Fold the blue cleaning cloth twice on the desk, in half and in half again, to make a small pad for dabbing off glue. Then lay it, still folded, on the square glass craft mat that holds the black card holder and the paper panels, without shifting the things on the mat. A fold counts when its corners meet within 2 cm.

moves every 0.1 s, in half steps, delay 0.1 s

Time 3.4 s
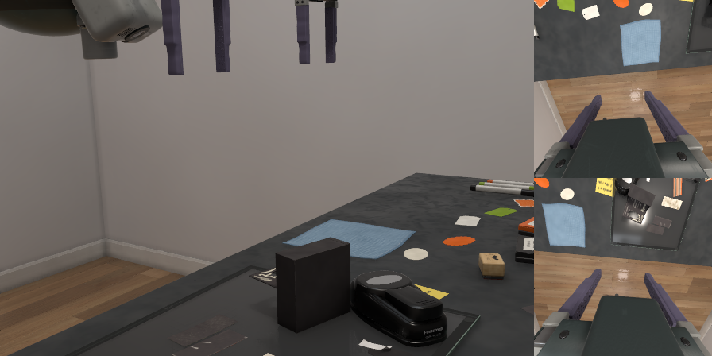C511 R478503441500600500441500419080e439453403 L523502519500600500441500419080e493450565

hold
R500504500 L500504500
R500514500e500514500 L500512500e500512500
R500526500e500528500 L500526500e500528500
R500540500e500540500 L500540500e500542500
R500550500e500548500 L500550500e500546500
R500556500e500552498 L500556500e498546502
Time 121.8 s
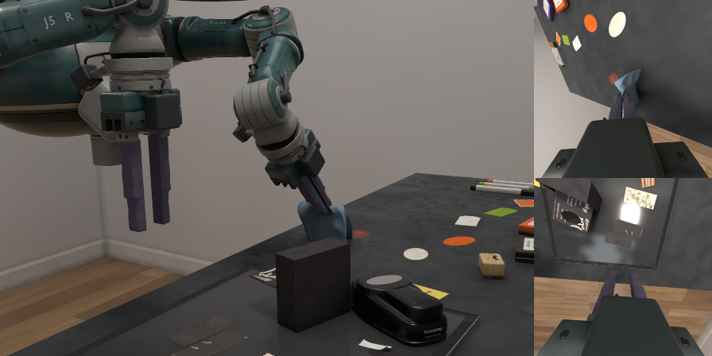C511 R466543403499600500441500419024e415495385 L519558471539574554450567445003e502491490

L465518446496494495500
L465522446
L466526449497496497500
L469526455
L472524462497498497500
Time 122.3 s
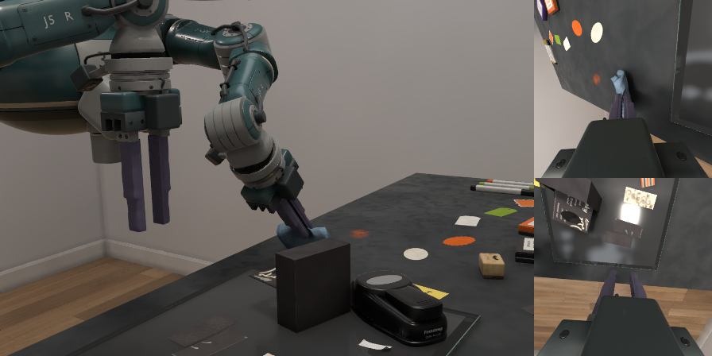C511 R465543403499600500441499419024e415495385 L511564458539574554454567441003e491497478

L477522469
L485516476
L492510486
hold
hold
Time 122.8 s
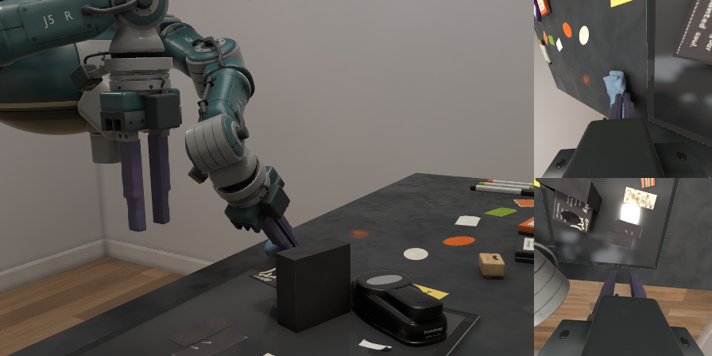C511 R465543403500600500441500419024e415495385 L506568452539575554455566440003e481503471

hold
L495504494498498501500
L491508489495498502500
L487512486493498503500
L486514489493498503500
L486512489495498502500
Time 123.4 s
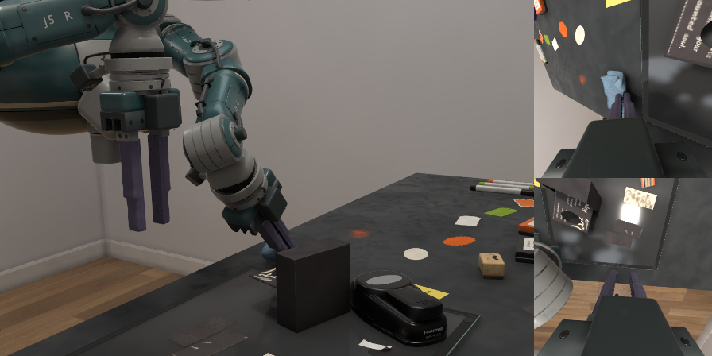C511 R465543403500600500441500419024e415495385 L505569450538577552455564438003e480503471

L489510490496498502500
L492506492
hold
hold
hold
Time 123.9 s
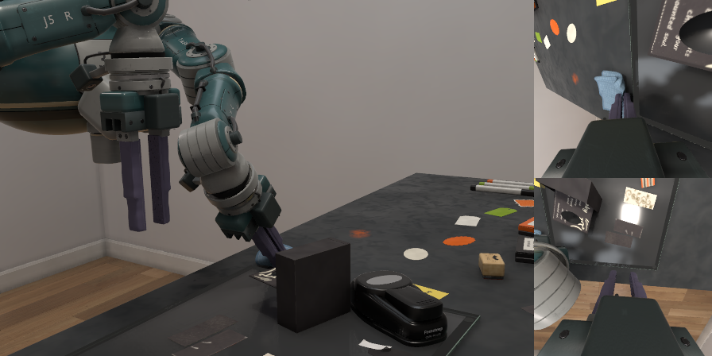C511 R466543403500600500441500419024e415495385 L503571448536579550454562436003e477504470

L503498503500500500512
L505494506
L505494506
hold
hold
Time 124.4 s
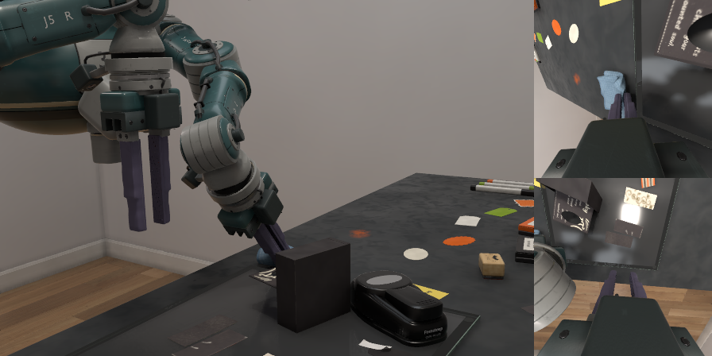C511 R466543403500600500441500419024e415495385 L503570449536579550454562436004e480503471

L497498499498500501500
L494488492491500509500
L492474486481502515500
L497462493469502523500
L502456505462500528500
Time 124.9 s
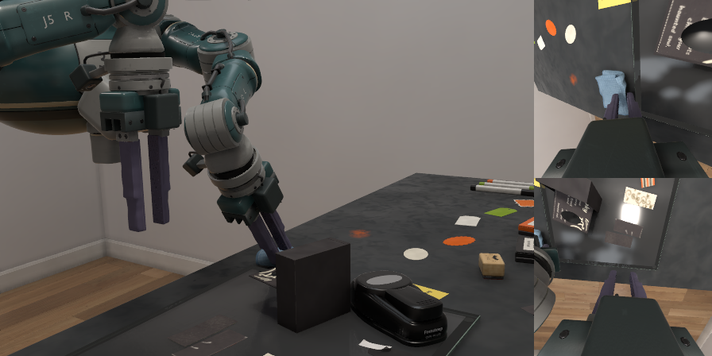C511 R466543403500600500441500419024e415495385 L502567447531585543450553431015e485500473

L510456517457504532500
L515460524455510531535
L517474529453524523500
L518488531457538512500
L518496531458548508500
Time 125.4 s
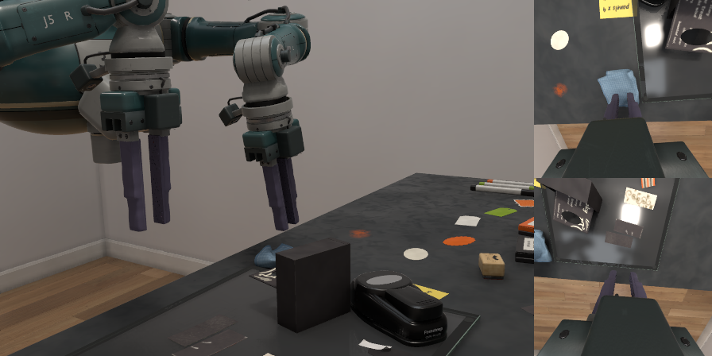C511 R466543403500600500441500419024e415495385 L505558452513599505434512426015e507491500

L519500529459550507500
L519500529459550505500
L519498529459548505500
L519498529459548505500
L519500529459550505500
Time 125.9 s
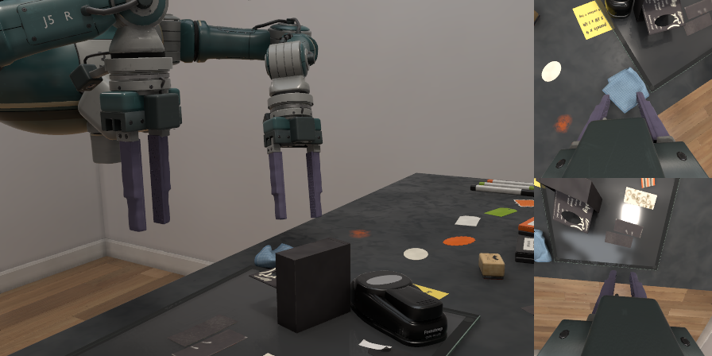C511 R466543403500600500441500419024e415495385 L509558459504595470411490456049e510494532

L519502529459550505500
L518504527460550503500
L519508522460550498500
L515512519458552495500
L512516517459552492500
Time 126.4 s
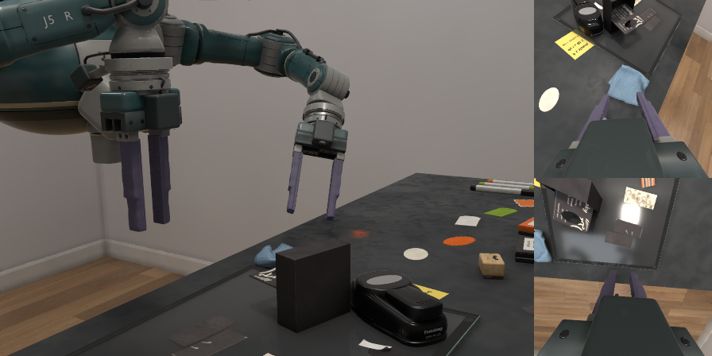C511 R466543403500600500441500419024e415495385 L514558465482579442402479502050e503497550

L512516517459552492500
L511516515462550493500
L511512515464546494500
L508512512469538494500
L507510510476528495500
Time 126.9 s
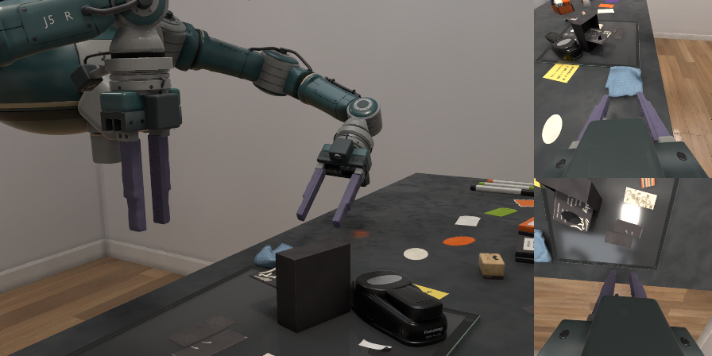C511 R466543403500600500441500419024e415495385 L517562470458560432412492547050e503506545

L502506505486516498500
L501502502495508498500
hold
hold
R521508522503498497534 L503502492512496492476
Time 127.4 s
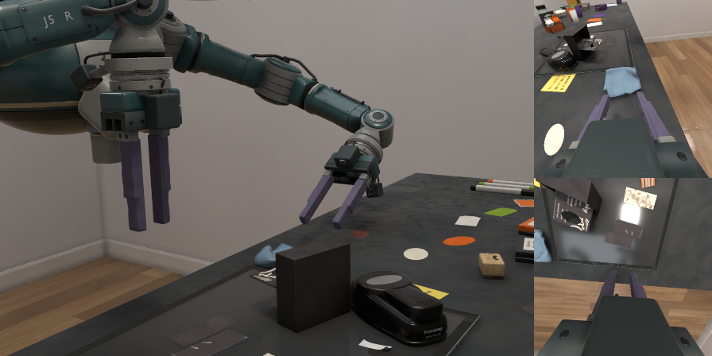C511 R466543403500600500441500419024e415495385 L518563471450552431419500559050e504510539

R544514546508494494500 L504504485523492488500
R566520569512492492500 L505506478533488481500
R577522580514490492500 L504508474539486478500e511458506
R583526588515490489500 L504506470541484475500
R586526589517490488500 L505506472543484474500
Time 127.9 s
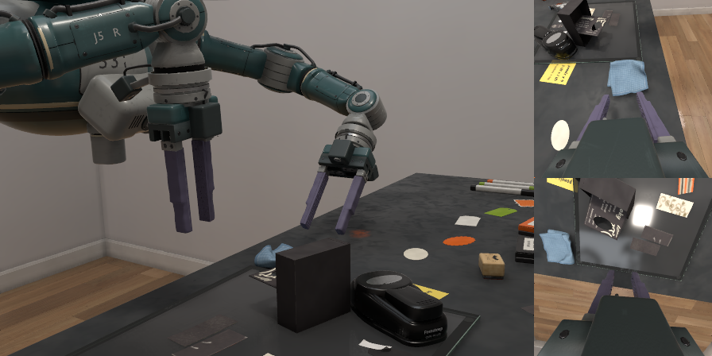C511 R479548417504600508446509416036e424498391 L518565466463573443415498552050e506505541

R582524586515490489500 L505506472541486475500
R574522577513490490500 L504506474537486479500
R561518563511492491500 L504504479529488483500
R547514547509496491500e528502533 L502502486522490486500
R527508527 L502502490
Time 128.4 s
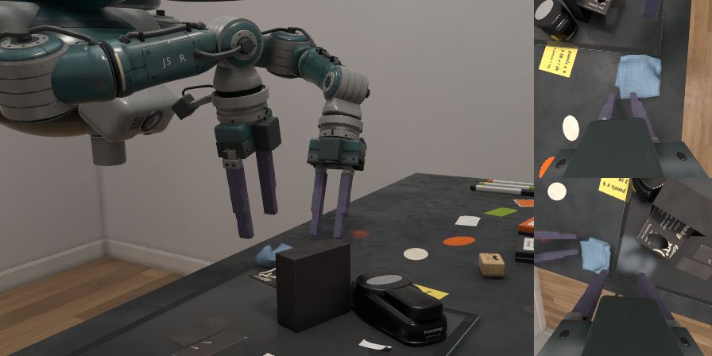C511 R496553436510597520454522414058e438502404 L519566460484593466409500542026e509497532

R511502510 L501502497505498498500
hold
hold
R499500498500498500500
hold
R500500500
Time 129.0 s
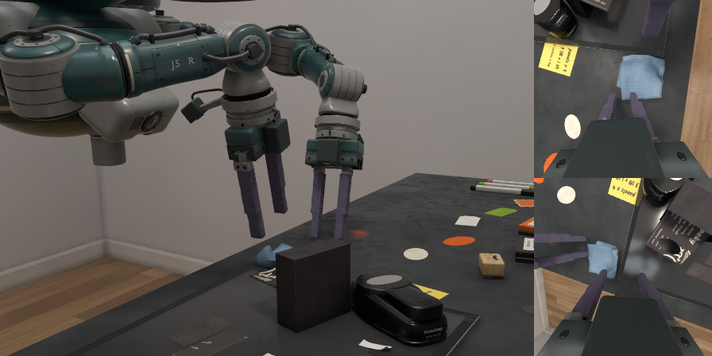C511 R499554438512597521454524414058e440502406 L520566459487594469408500540026e510496529

hold
L499508498
L498522496
L498532495
L496530495
L497522497
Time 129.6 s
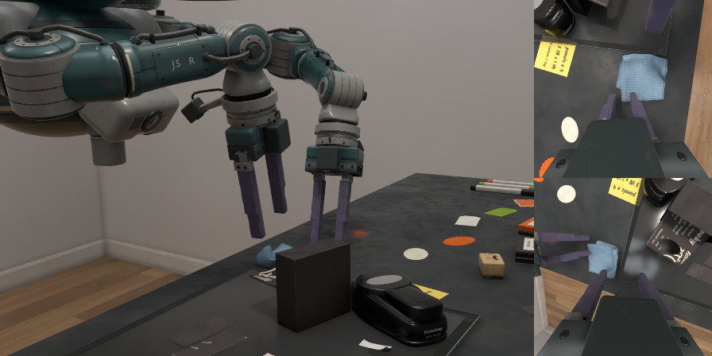C511 R499554438512597521455524414058e440502406 L519570459486594469408500540026e510498528

L499512498
L499506498
L499504498
L500504500500500500495
L500504500
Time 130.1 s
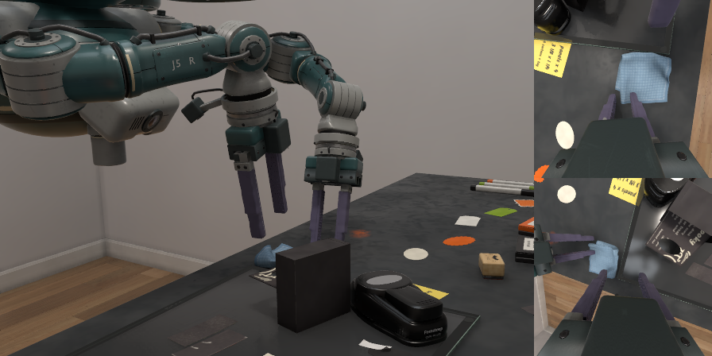C511 R499554438512597521455524414058e440502406 L519573458486594469408500540026e510500527

hold
hold
hold
hold
L500504500500500500495
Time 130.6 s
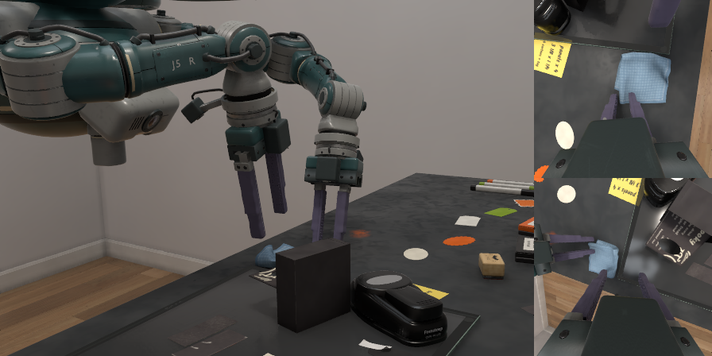C511 R499554438512597521455524414058e440502406 L519573458486594469408500540021e510500527

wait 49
L500504500500500500493
hold
hold
hold
hold
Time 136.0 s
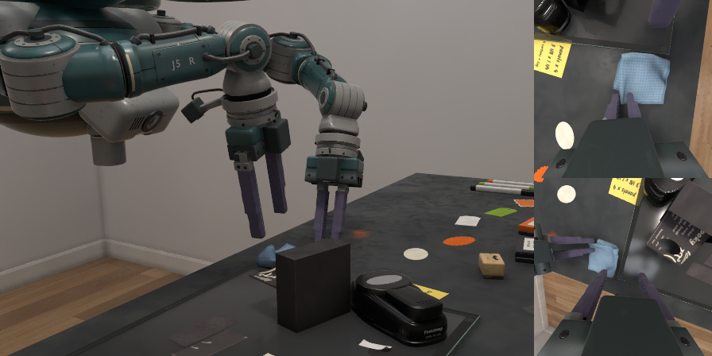C511 R499554438512597521455524414058e440502406 L519573458486594469409499540009e510500527

hold
L498504501500500500495
hold
L498504501
hold
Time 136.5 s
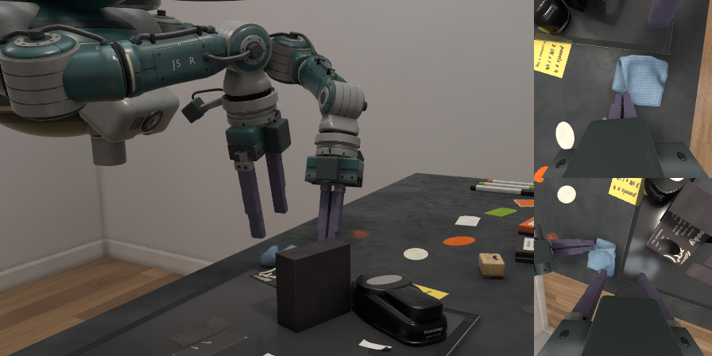C511 R499554438512597521455524414058e440502406 L519573458486594469409500541003e510500527

hold
L498502501
L498500501
hold
hold
L500500500
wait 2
R519510513495502498492 L500498500
R540522526489504496500 L500494500
R556532538484504494500 L500492500
R559538539483504492500 L500492500
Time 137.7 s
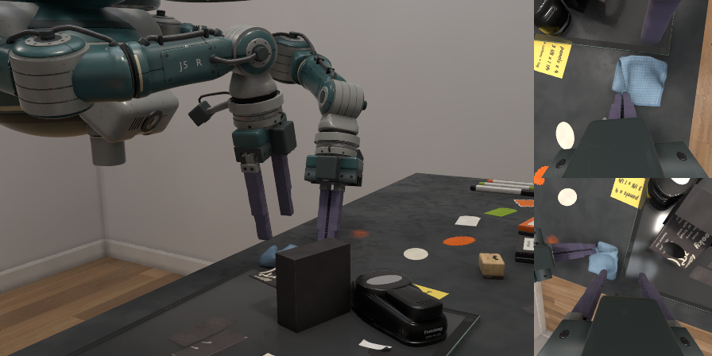C511 R502556440513598518454522414055e443502410 L519572458486594469409499541003e510500527

R545548532486502493500 L499492498
R527558521 L500492500
R510554509
R504542505
R503524501
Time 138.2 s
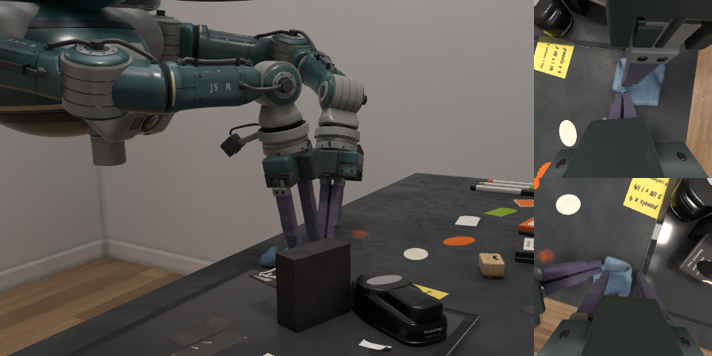C511 R511567447516598509454516413050e449504425 L519570458486594469409499540003e510499527

hold
hold
R500500500
hold
R501500502500500500491
R502500504
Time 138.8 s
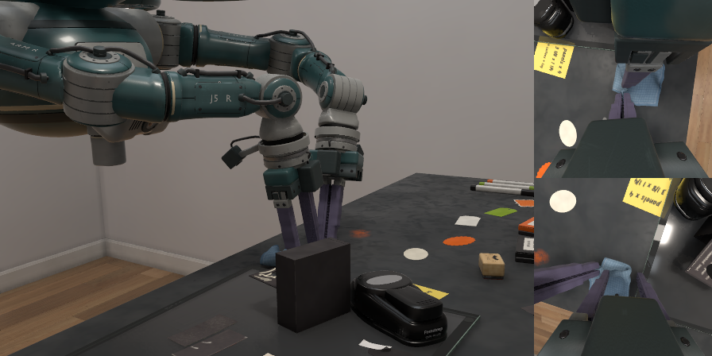C511 R512570447517598509454516413050e448506426 L519570458486594469409499540003e510499527

R502502505500500500483
R504502505
R503502503500500500476
R503500503 L499500498
R503500503500500500490 L500500496
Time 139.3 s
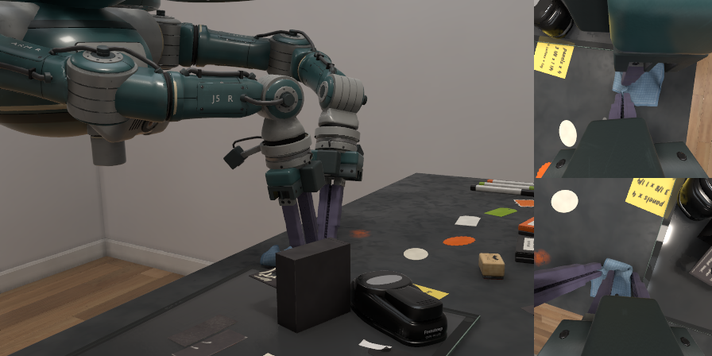C511 R512571448517598509454516413027e449506428 L519570458486594469409499541003e510499527

R502502504500500500490 L499500494
R502502504 L499502494
R501502502 L499502494
hold
R501500502
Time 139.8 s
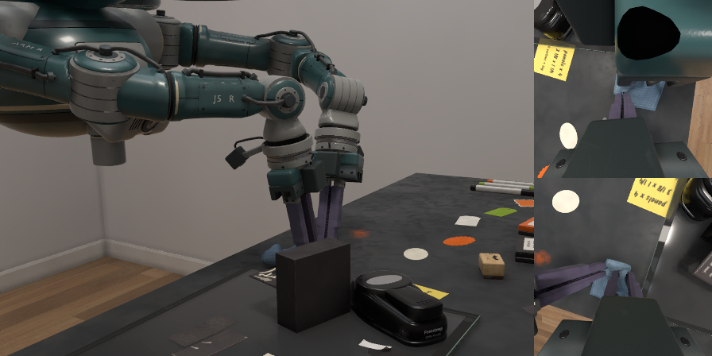C511 R513571449517598509454516413016e449506429 L519570457486594469409499541003e510499526

hold
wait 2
R499500498498502501514
R498500495 L499500498
R496500491495504502500
R492502488494506505500 L498500496
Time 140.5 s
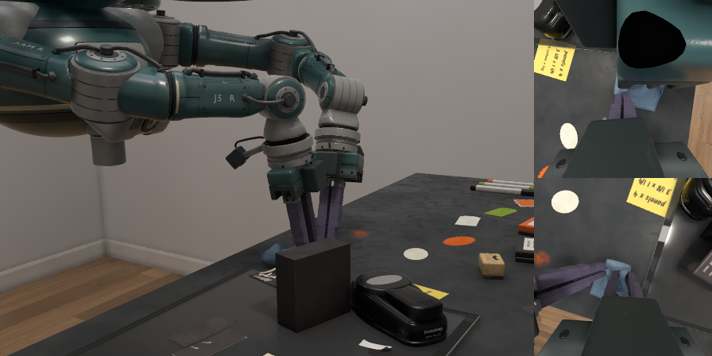C511 R513571448516598508453515413016e449505430 L519570456486594469409499540003e510499526

R492502486492508506500 L498500496
R488500483490508507500 L498500495
R487500482487508506500 L498500495
R488502483489506505500 L498502495
R489502485494504505500 L498502496
